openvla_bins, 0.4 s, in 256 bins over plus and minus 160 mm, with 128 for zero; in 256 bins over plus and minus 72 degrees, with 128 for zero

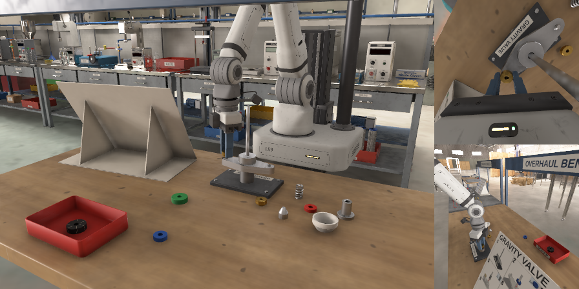R 27 19 999, 1 95 31, 32 29 -90, 27. Base. Camera 420, -1 -95 -31

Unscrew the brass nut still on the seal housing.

128 128 128 128 127 128 95 128 128 128
